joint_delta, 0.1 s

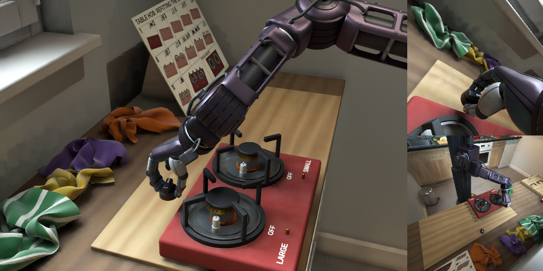R joints 105 25 -123 83 67 -67 101, 619 -145 99, 1 0 -100, 83 -55 1, 26, tips 13 19 104, 20 59 105, 5 57 105, -8 35 47, -18 34 43. Torso joints 585. Base. Camera 559 531 586, 0 -87 -49, -100 0 0

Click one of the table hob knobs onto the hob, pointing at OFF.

R560548501610502515448485t503527490i498485496m500487495r500500500l500500500 B500500500
